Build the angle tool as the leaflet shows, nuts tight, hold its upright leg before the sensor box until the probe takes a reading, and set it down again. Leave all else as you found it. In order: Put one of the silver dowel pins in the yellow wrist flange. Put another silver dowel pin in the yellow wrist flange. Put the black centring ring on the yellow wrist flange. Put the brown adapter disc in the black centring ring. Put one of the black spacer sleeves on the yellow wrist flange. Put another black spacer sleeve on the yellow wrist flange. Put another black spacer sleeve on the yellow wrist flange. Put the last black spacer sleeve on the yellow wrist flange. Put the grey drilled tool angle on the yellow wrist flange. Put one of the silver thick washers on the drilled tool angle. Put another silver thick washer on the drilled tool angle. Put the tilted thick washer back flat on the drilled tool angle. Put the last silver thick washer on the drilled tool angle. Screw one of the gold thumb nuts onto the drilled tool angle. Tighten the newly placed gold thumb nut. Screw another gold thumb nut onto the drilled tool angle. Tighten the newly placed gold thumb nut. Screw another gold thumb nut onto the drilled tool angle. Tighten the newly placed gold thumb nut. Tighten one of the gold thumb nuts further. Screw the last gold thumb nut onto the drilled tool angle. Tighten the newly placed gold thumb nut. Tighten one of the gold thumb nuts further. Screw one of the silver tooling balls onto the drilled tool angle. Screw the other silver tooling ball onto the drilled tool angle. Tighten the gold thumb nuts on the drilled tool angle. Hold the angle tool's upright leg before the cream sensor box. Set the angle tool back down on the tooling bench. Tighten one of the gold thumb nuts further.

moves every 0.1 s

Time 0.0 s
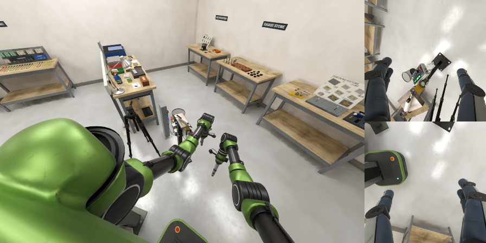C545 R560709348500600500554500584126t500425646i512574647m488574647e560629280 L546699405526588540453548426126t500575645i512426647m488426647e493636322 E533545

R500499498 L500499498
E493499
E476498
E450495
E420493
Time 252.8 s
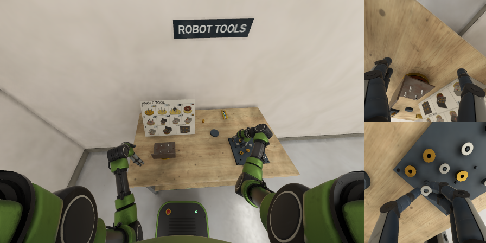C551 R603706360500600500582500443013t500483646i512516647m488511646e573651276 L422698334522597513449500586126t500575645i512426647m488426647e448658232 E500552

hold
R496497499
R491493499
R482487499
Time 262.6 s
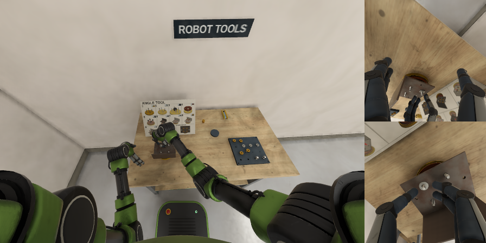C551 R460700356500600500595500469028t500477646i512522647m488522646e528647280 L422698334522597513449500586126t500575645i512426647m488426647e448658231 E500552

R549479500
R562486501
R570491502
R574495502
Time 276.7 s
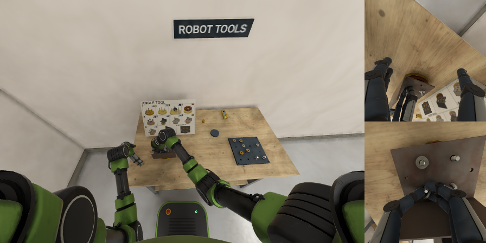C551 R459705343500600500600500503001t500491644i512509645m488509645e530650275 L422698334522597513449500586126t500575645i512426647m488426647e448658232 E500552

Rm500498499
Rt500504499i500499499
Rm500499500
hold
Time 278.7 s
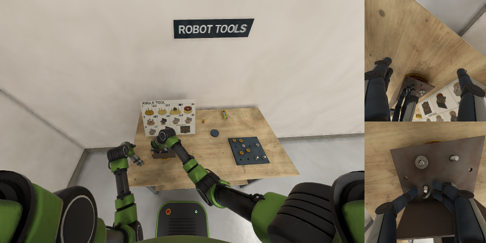C551 R459705343500600500600500503029t500476646i512522647m488522647e530650275 L422698334522597513449500586126t500575645i512426647m488426647e448658232 E500552

R511478500
R520473501
R537474504
R553478507
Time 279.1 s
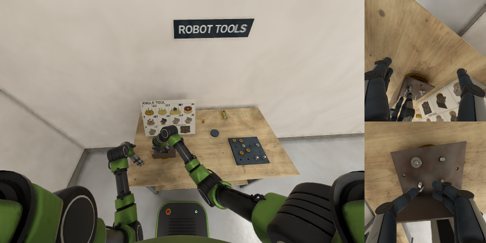C551 R464698344500600500600500503029t500476646i512522647m488522647e533651274 L422698334522597513449500586126t500575645i512426647m488426647e448658232 E500552

R566486508
R572492509
R574496507
R574498507
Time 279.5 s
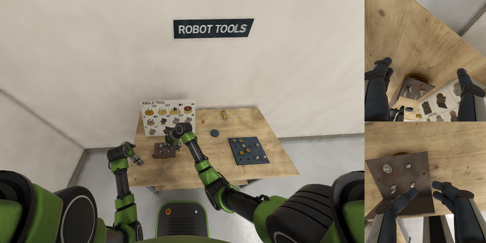C551 R485694347500600500600500503029t500476646i512522647m488522647e541654271 L422698334522597514449500586126t500575645i512426647m488426647e448658232 E500552

R575500506500502499500
R577503506500505499500
R578503504500508499500
R578502503500511499500
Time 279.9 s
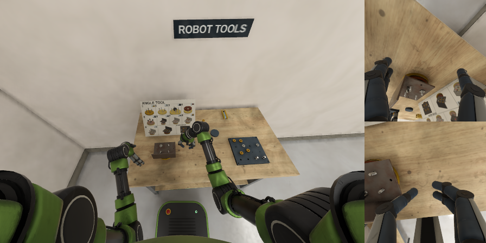C551 R509695349500600500600500499029t500476646i512522647m488522647e548656266 L422698334522597514449500586126t500575645i512426647m488426647e448658232 E500552

R577502503500513499500
R576502504500513499500
R576502505500513499500
R575501505500513499500
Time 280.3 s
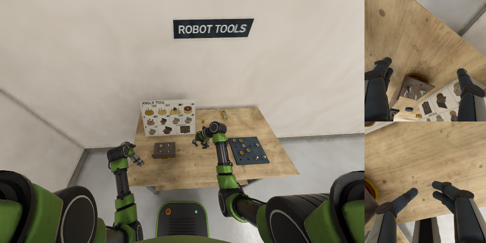C551 R533695351500600500599500485029t500476646i512522647m488522647e554657263 L422698334522597514449500586126t500575645i512426647m488426647e448658232 E500552

R575500505500514499500
R574500506500514499500
R574498507500514499500
R574496509500513499500
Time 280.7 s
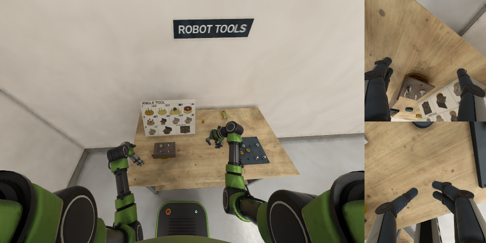C551 R557696353500600500596500471029t500476646i512522647m488522647e558656264 L422698334522597514449500586126t500575645i512426647m488426647e448658232 E500552

R576495509500513499500
R577496509500513500500
R579498508500513500500
R579498507500513499500
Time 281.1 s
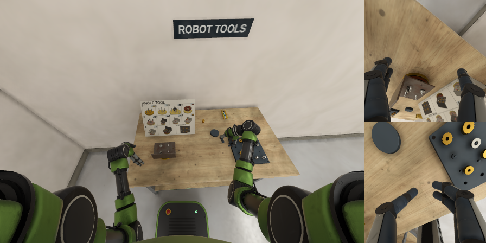C551 R581695356499600500590501457029t500476646i512522647m488522647e565654270 L422698334522597514449500586126t500575645i512426647m488426647e448658232 E500552

R578498507500513499500
R576498507500514499500
R574498507500514499500
R573498507500513499500
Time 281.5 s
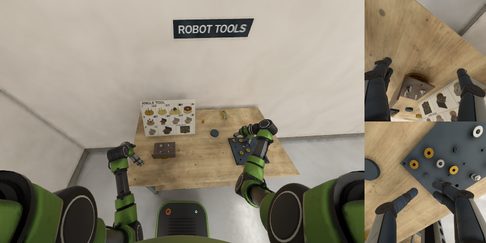C551 R605694359499600500583500444029t500476646i512522647m488522647e575650276 L422698334522597514449500586126t500575645i512426647m488426647e448658232 E500552

R572499506500511499500
R570502505501508499500
R566510504
R560517504
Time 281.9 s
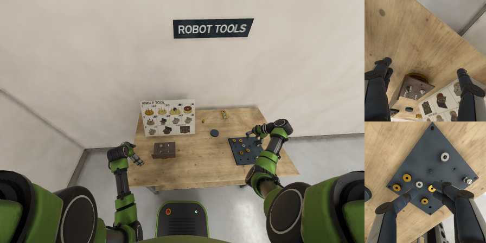C551 R627695361500600500577500436029t500476646i512522647m488522647e586643283 L422698334522597514449500586126t500575645i512426647m488426647e447658231 E500552

R551521503500501499500
R542521503
R531521502
R523520501
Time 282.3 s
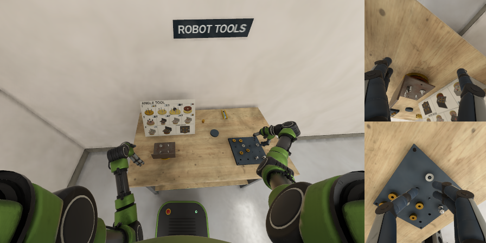C551 R642703362500600499577500436029t500476646i512522647m488522647e597635289 L422698334522597514449500586126t500575645i512426647m488426647e447658231 E500552

R513518500
R507514500
hold
R500504499
